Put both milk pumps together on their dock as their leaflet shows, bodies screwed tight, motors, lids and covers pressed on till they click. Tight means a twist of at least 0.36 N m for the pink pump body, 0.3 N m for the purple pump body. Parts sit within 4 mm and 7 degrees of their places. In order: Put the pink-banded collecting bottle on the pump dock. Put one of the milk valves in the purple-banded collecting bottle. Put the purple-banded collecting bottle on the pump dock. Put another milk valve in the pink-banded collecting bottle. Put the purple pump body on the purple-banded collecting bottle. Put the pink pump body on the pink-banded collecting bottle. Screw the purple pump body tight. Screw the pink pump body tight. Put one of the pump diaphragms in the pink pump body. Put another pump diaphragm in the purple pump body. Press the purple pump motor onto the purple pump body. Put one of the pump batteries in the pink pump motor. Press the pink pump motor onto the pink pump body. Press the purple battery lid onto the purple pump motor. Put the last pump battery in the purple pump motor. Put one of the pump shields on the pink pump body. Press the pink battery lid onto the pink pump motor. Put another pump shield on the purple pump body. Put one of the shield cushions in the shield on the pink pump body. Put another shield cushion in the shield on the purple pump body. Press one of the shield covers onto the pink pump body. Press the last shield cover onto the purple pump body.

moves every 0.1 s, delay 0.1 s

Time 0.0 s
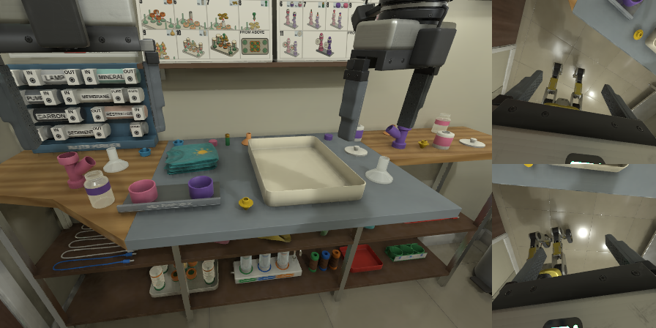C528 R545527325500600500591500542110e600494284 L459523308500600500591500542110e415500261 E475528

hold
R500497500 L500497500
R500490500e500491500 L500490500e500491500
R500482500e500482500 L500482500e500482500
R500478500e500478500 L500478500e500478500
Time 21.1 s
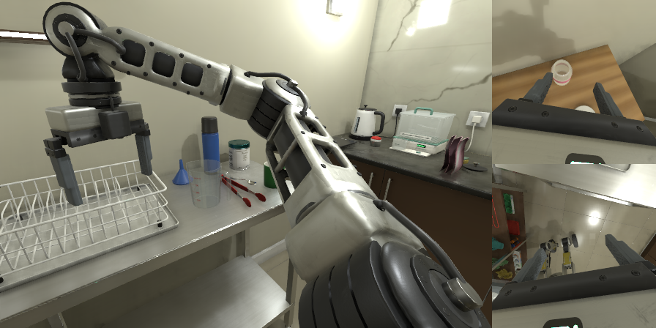C521 R446542333500600500549500587110e512513345 L308578189433574495493500600076e402530149 E438521

E545510
E574516
E602521
E626527
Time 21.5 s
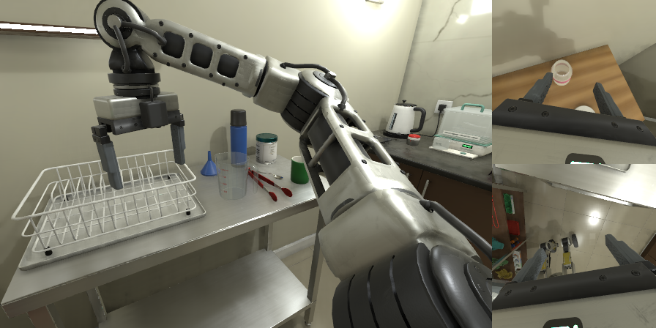C524 R470541342500600500567500575110e537512339 L304577231434574510515500599076e388529172 E450524

E645531
E658534
E665535
E664534
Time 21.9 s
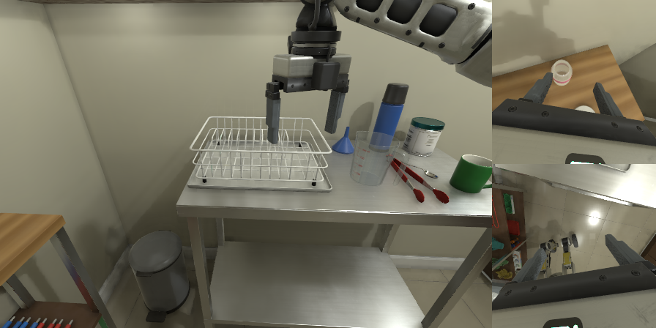C531 R545538337500600500598500520110e597509295 L346574346453574547571500571076e378526249 E487531

E656532
E641529
E620525
E594520
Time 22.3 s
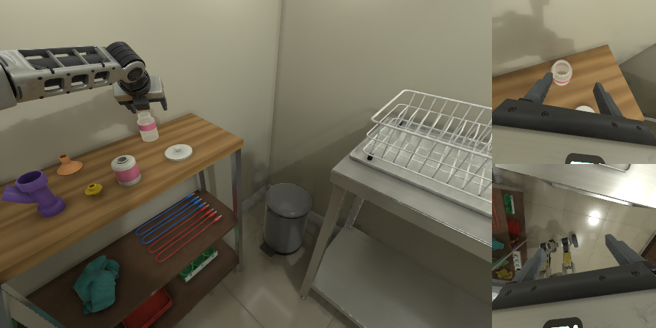C539 R604535285500600500589500455110e618505219 L455570417493574566599500511076e419522321 E526539

E564514
hold
hold
hold
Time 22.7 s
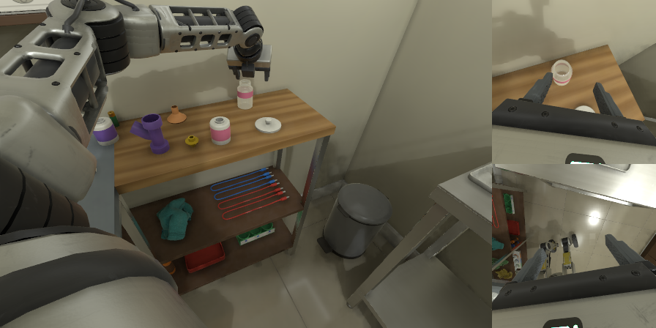C543 R616533255500600500573500432110e611504188 L508569422511574566599500483076e447521340 E542543

hold
hold
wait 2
R500500500500500500460 L493500505500499500500
R500500500500500500460 L487501510
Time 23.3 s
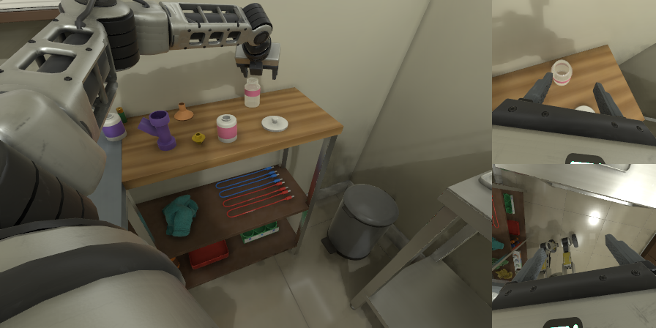C543 R616533254500600500573500431109e611504187 L510569423512574566598500482076e448521340 E542543

R500500500500500500460 L486504516500499500500
R500500500500500500472 L490506520500499500500
L496510519
L500514514
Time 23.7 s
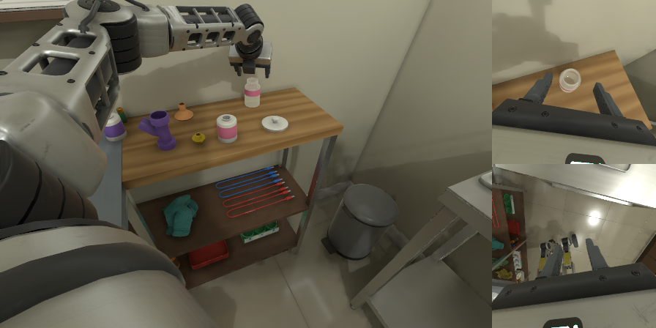C543 R616533254500600500573500431042e611504187 L504571430511575566599500484076e451524341 E542543

L501519508
L500523503
L500523500
L500520499
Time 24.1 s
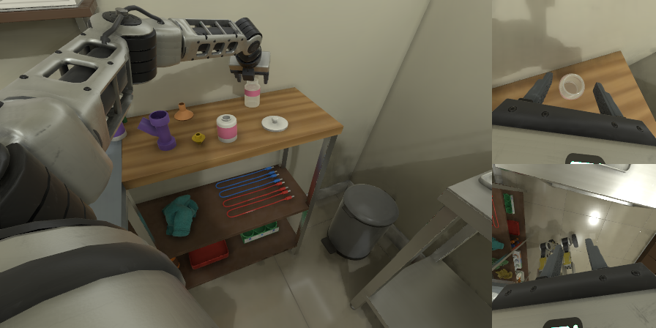C543 R616533254500600500573500431042e611504187 L505580433510575566599500484076e454528342 E542543

L500514500
L500509500500500500460
L500504500500500500460
L500501500500500500460
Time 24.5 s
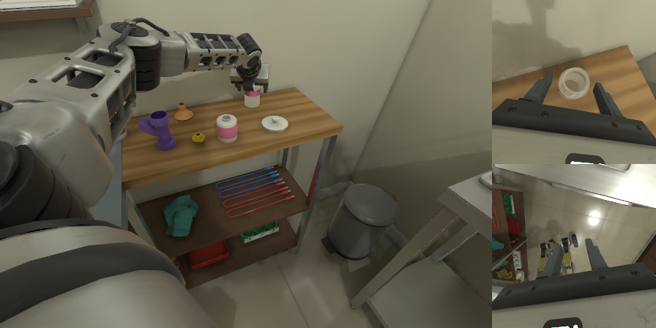C543 R616533254500600500573500431042e611504187 L505585433510574566599500484059e454530342 E542543

L500500500500500500490
L500500500500500500490
L499500500500500500490
L499499500
L499494498
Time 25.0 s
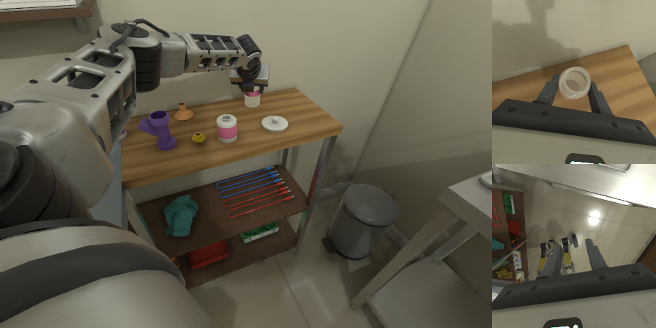C543 R616533254500600500573500431042e611504187 L504585433510574566599500484052e454530342 E542543

L500488495e495491500
L499480489500498500500e490485499
L499474481500497500500
L499475469499494500500
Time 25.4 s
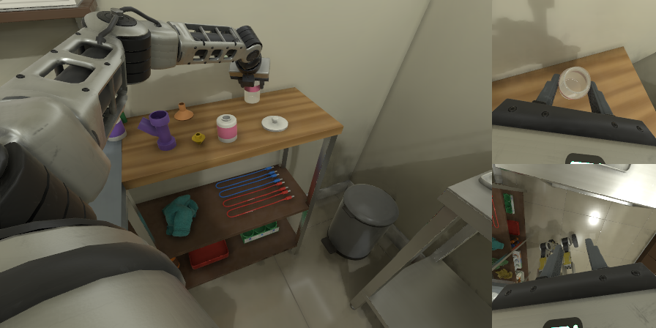C543 R616533254500600500573500431042e611504187 L504577428509574566599500486052e449525341 E542543

L500478459498490500500
L501482451498486500500
L502484446498484500500
L502485445499483500500e499488498
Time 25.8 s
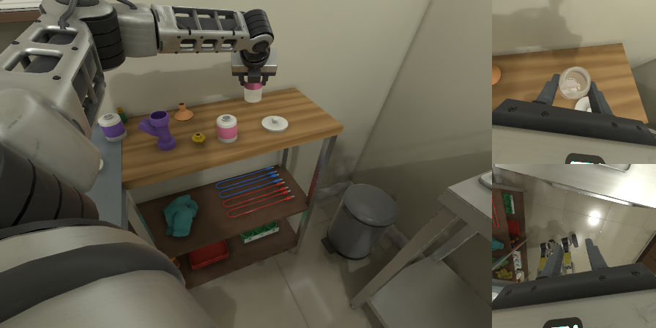C543 R616533254500600500573500431042e611504187 L505569407497576565600500505052e442520339 E542543

L502486445499483501500e505487499
L503486444499483501500e510489500
L503486444500483501500e512488500
L502485445501483501500
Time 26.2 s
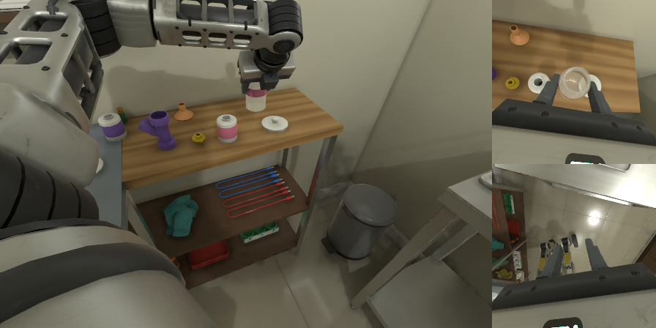C543 R616533254500600500573500431042e611504187 L505562383480576563595500530052e445514339 E542543

L502486447501484501500
L503489456500487501500e520485499
L502491468500490501500e517479496
L501495482500494500500e510485496
